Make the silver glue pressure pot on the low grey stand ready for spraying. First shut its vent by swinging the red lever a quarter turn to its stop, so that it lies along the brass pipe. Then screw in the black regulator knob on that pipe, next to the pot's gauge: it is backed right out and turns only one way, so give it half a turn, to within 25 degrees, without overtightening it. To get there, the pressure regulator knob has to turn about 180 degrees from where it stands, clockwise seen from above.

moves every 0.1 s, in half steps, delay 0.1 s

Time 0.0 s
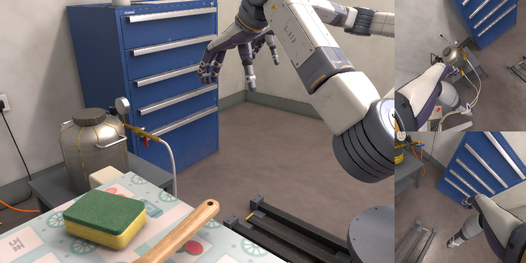C524 R559564542500600500429500570096t515488623i521606624m504606625r487607622l472604602e651536558 L519551425500600500572500431096t515512623i521394624m504394625r487393622l472396602e565553350

hold
B500500503
B500500510
B500500521
B500500531
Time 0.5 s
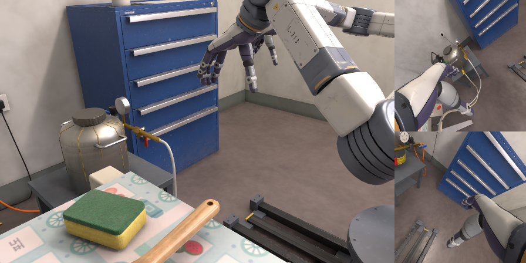C524 R557564539500600500427500569096t515488623i521606624m504606625r487607622l472604602e649536558 L519551422500600500573500432096t515512623i521394624m504394625r487393622l472396602e566553348

B500500541
B500500550
B500500557
B500500564
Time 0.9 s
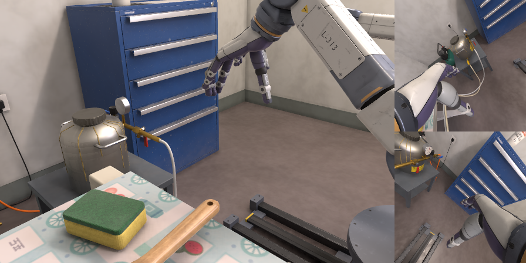C524 R544564522500600500419500558096t515488623i521606624m504606625r487607622l472604602e635536554 L523551401500600500582500443096t515512623i521394624m504394625r487393622l472396602e578553336

B500500570
B500500574
B500500576
B500500579
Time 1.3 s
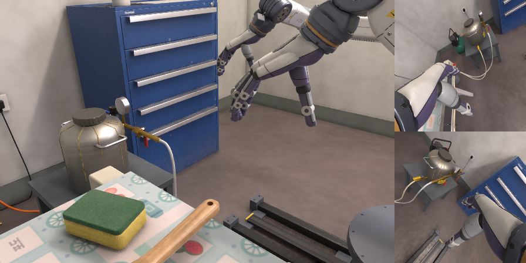C524 R529564492501600500408500539096t515488623i521606624m504606625r487607622l472604602e612536543 L534551369500600500592500462096t515512623i521394624m504394625r487393622l472396602e601553317

B500500579
B500500577
B500500575
B500500570
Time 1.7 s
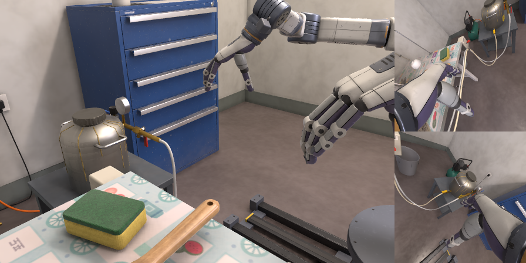C524 R520564451501600500401500513096t515488623i521606624m504606625r487607622l472604602e584536519 L558551333500600501599500488096t515512623i521394624m504394625r487393622l472396602e640553301

B500500564
B500500558
B500500551
B500500543
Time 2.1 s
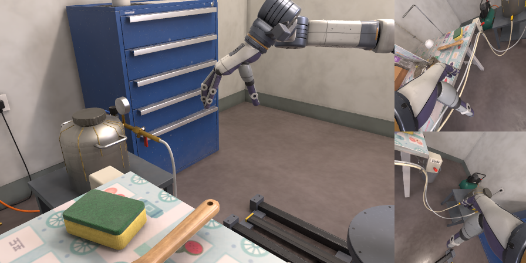C524 R520564425500600500400500497096t515488623i521606624m504606625r487607622l472604602e573536505 L577551316500600500600500504096t515512623i521394624m504394625r487393622l472396602e660553297

B500500533
B500500523
B500500512
B501499503
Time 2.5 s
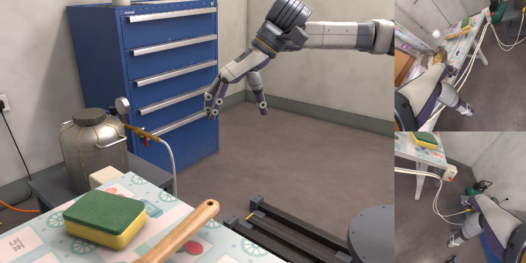C524 R522564411500600500401500488096t515488623i521606624m504606625r487607622l472604602e566536494 L588551307500600500599500513096t515512623i521394624m504394625r487393622l472396602e676553296

B504495500
B509488500
B515481500
B521475500
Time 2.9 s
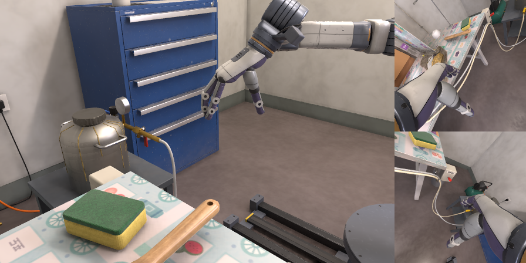C524 R518564415500600500401500487096t515488623i521606624m504606625r487607622l472604602e562536497 L584551311500600500599500513096t515512623i521394624m504394625r487393622l472396602e672553301

B525469500
B529464501
B533460501
B536456501
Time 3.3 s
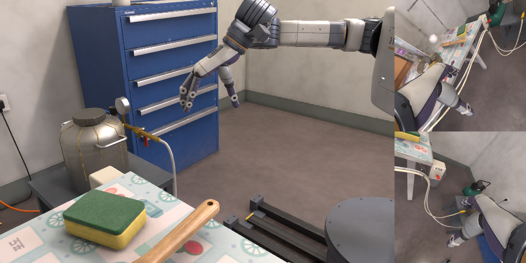C524 R503564428500600500401500487096t515488623i521606624m504606625r487607622l472604602e547536511 L570551324500600500599500514096t515512623i521394624m504394625r487393622l472396602e658553314

B538452500
B540449500
B543448501
B544446501
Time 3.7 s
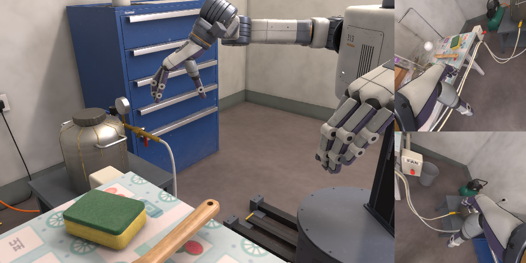C524 R483564448500600500401500487096t515488623i521606624m504606625r487607622l472604602e526536530 L549550344500600500599500514096t515512623i521394624m504394625r487393622l472396602e637553334

B543446501
B542447501
B541449500
B540451500
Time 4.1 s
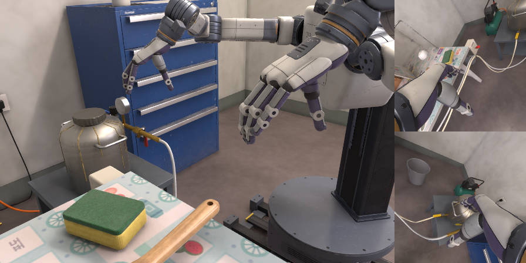C524 R461564468500600500401500487096t515488623i521606624m504606625r487607622l472604602e504536551 L528550365500600500599500514096t515512623i521394624m504394625r487393622l472396602e616553355

B537453501
B534457501
B531461500
B527467500
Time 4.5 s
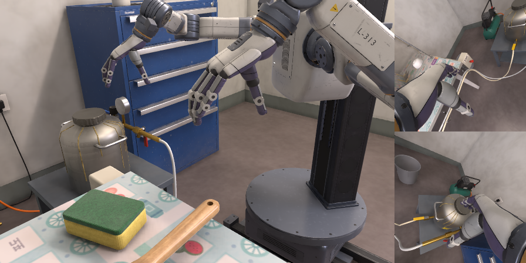C524 R445564484500600500401500487096t515488623i521606624m504606625r487607622l472604602e490536564 L512550380500600500599500514096t515512623i521394624m504394625r487393622l472396602e602553368

B523472500
B518477500
B513484500
B508490501
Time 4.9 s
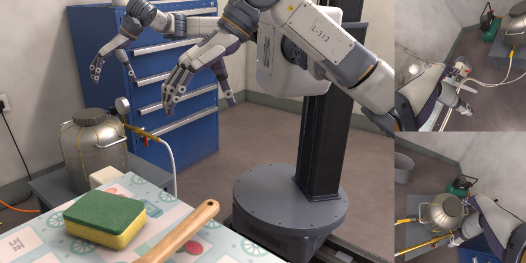C524 R434564494500600500401500487096t515488623i521606624m504606625r487607622l472604602e478536576 L501550391500600500599500514096t515512623i521394624m504394625r487393622l472396602e590553380

hold
hold
hold
hold
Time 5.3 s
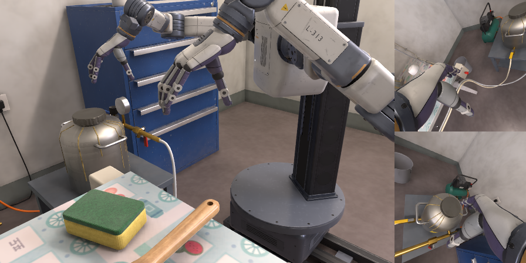C524 R432564495500600500401500487096t515488623i521606624m504606625r487607622l472604602e476536577 L500551391500600500599500514096t515512623i521394624m504394625r487393622l472396602e588553382

hold
hold
hold
R517502510496504501500t500502500i500499500r500499500l500499500
R534506520490510503500t500508502i500496501m500498500r500497500l500498501
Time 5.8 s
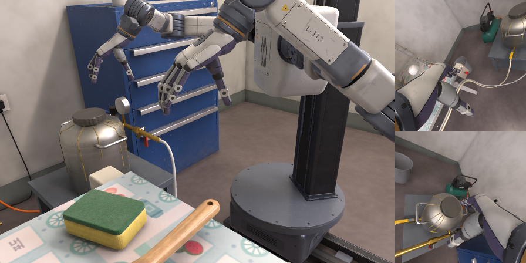C524 R433564495500600500401500487096t515488623i521606624m504606625r487607622l472604602e476537579 L500551392500600500599500514096t515512623i521394624m504394625r487393622l472396602e588553382

R542508526486514504500t500509502i500495501m500495500
R543510530486516504500t500501501i500498501r500497500l500498501
R545518529486516504500r500498500l500498501
R548526531485518504500t500499500i500498500m500500501r500496500
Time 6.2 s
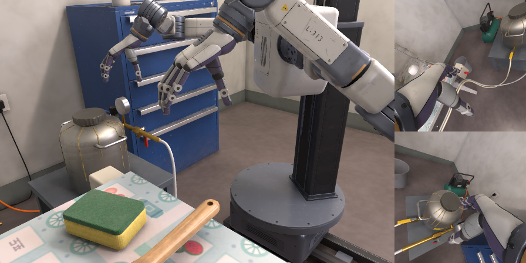C524 R441566500497600491400497496091t515495625i521601625m504602625r488603622l472602603e476539586 L500551392500600500599500514096t515512623i521394624m504394625r487393622l472396602e588553382

R548532533483520505500t500509501i500495501m500498500l500498501
R548538533483520505500t500504500i500498500m500496500r500496500l500501500
R546544531481520505500i500498499r500497500l500500501
R541548530481522505500t500502500i500498500m500499500r500496500l501495503e511524534
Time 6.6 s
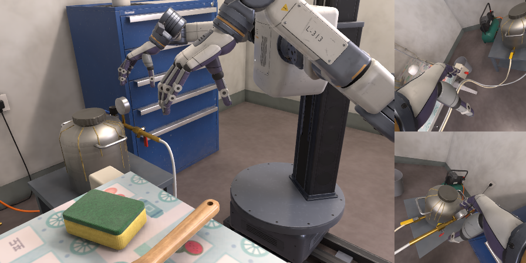C524 R452574507489597478401492514085t515499625i521598626m504599625r488598622l472601604e478549597 L500551392500600500599500514096t515512623i521394624m504394625r487393622l472396602e588553382

R534554526481522505500t500520501i500490501m500495500r500497500e510514530
R531558523481524505500t500503500i500496500r500495500e507508525
R526558520481524505500t500498499m500495500e504502515
R521558517479524508500t500496499i500500499m500495500r500495500l500499501e503500510
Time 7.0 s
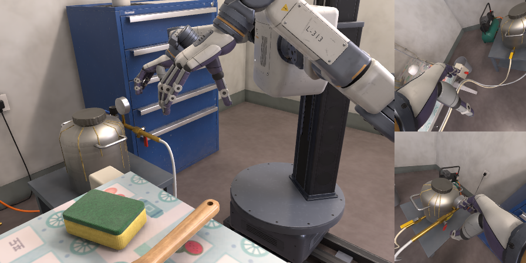C524 R460586512480592466406491532071t515507626i521591626m504594625r488593622l473596607e480551603 L500551392500600500599500514096t515512623i521394624m504394625r487393622l472396602e587553382

R518560512479522506500t500499500i500500499m500499500l500498501e502500499
R513562509481522505500t500511500i500494500m500497500r500496500l500494502e498502492
R505560505481522505500t500502500i500496500m500496500e496508485
R501554502481522505500t500501499i500495500m500495500r500496500l500495501e497514480
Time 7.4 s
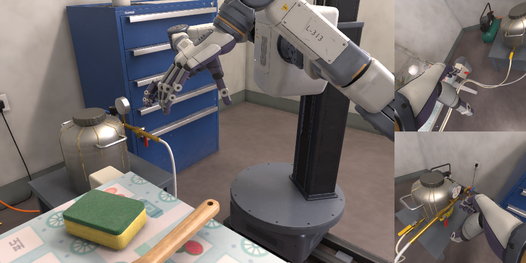C524 R463599514468584456413493549065t515509625i521588625m504590625r488588622l473591609e480552601 L500551392500600500599500514096t515512623i521394624m504394625r487393622l472396602e588553382

R498546499483520505500i500499500m500499500e496514476
R497544495485518506500t500511499i500494500m500498499r500496500l500496500e495512472
R492540492485518506500t500503500i500497500m500496500l500498500e494508469
R491534490486516504500t500512500i500493500m500495500r500497500l500498500e494504469
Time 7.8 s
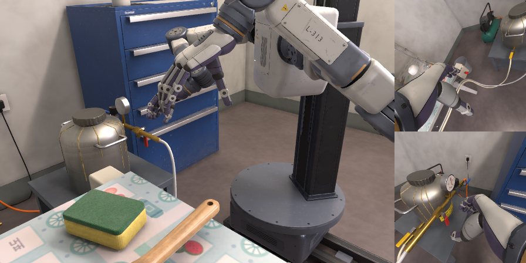C524 R462608514459577452421496561060t515510624i521584625m504587625r488585622l473586609e479554597 L500551392500600500599500514096t515512623i521394624m504394625r487393622l472396602e588553382

R491528490488514503500t500498500i500499500e495506472
R491518490490512503500m500498500
R494510493494506502500e498504486
hold
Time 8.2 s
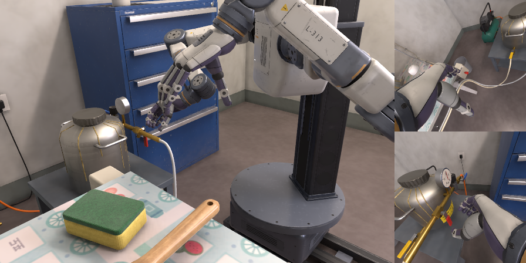C524 R459614511451571449428500570053t515513624i521581625m504582625r488582622l473584609e478556591 L500551392500600500599500514096t515512623i521394624m504394625r487393622l472396602e588553382

hold
hold
R492510494t500503500i500498500m500499500r500498500l500498500e496492486
R486522487t500509500i500495500m500498500r500496500l500495500e493484475
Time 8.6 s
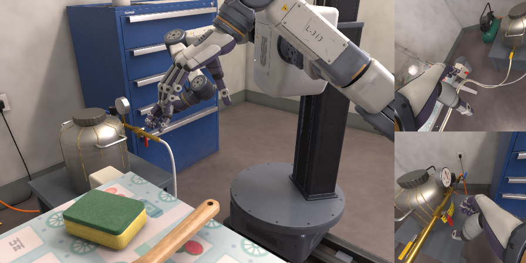C524 R459614511451571449428501570054t515512624i521581625m504581625r488582622l473584609e478555590 L500551392500600500599500514096t515512623i521394624m504394625r487393622l472396602e588553382

R481528482t500503500i500498500m500499500e493482467
R479530483t500508499i500495499m500496499r500495500l500495500e494484464
R481532482t500502500i500496500m500495500
R481528482t500503500i500496500r500496500l500496500
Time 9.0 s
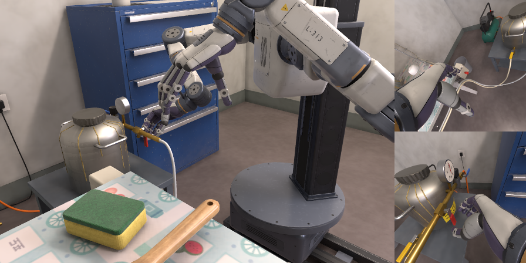C524 R454621507451571449428500570042t515520624i521576625m504578625r488576622l473578609e476553583 L500551392500600500599500514096t515512623i521394624m504394625r487393622l472396602e588553382

R483524484i500497501m500496501
R488518487t500502500i500499500m500499500
R494508493t501510498i500495499m500498499
R498502499t500503500i500497500
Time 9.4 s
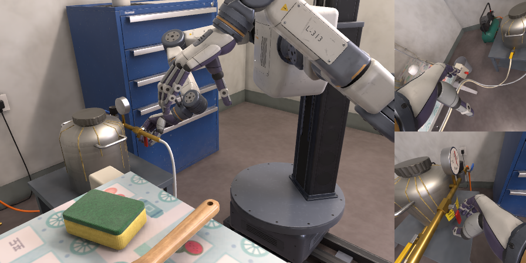C524 R451626504451571449428500570037t515521624i521573626m504574626r488573622l473575609e477555580 L499551392500600500599500514096t515512623i521394624m504394625r487393622l472396602e588553382

Rt500497500i500501500m500499500
Rt499500501i500497500m500496500r500495500l500495500
Ri500496500m500496501
Rm500496500r500495500l500495500
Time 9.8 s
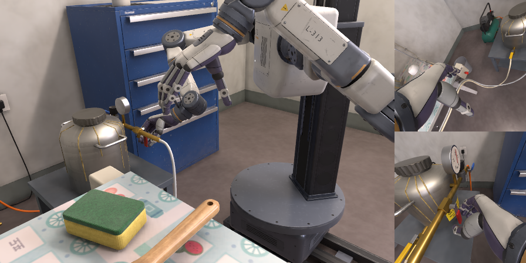C524 R451626504451571449428500570030t515525624i521569625m504571625r488571622l473572609e477555580 L500551392500600500599500514096t515512623i521394624m504394625r487393622l472396602e588553382

Rt500503500i500496500m500496500r500495500l500495500
Rt500504500i500496500m500495500r500495500l500495500
Ri500496500m500495500r500495500l500495500
Rt500504500i500496500m500495500r500495500l500495500
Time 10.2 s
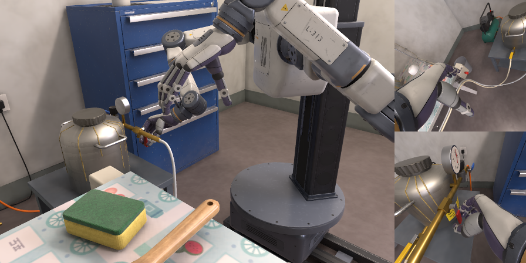C524 R451626504451571449428500570020t515529624i521564625m504565625r488564622l472566609e477555580 L500551392500600500599500514096t515512623i521394624m504394625r487393622l472396602e588553382

Rt500503500i500496500m500495500r500495500l500495500
Rt500504500i500495500m499500500r500495500l500495500
Rt500504500i500501500m500501500r500495500l500495500
Rt500504500i500501500r500495500l500495500
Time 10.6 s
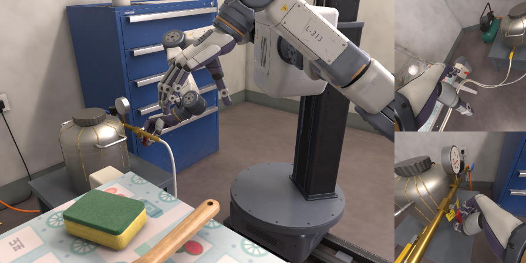C524 R451626504451571449428500570013t515533624i521560626m504563626r488558622l472559609e477555580 L499551392500600500599500514096t515512623i521394624m504394625r487393622l472396602e588553382

Rt500502499i500496499m500498499r500498500l500498500
Rt501507498i500491498m500495499
Rt501512496i499489497m500494498
Rt501513495i499491497
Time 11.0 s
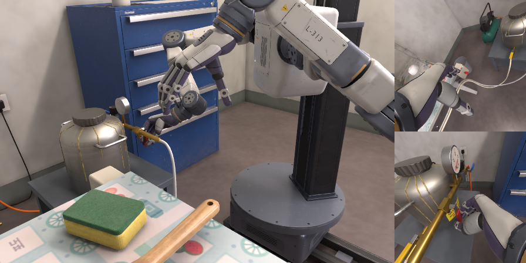C524 R451626504451571449428500570011t515535624i521559626m504563626r488555622l472556609e477555580 L499551392500600500599500514096t515512623i521394624m504394625r487393622l472396602e588553382

Rt501514495i499491497m500495498
Rt502516494i500490496m500494498
Rt502517494i500489496
Rt502518493i499489496
R502500499499502498500m501493497
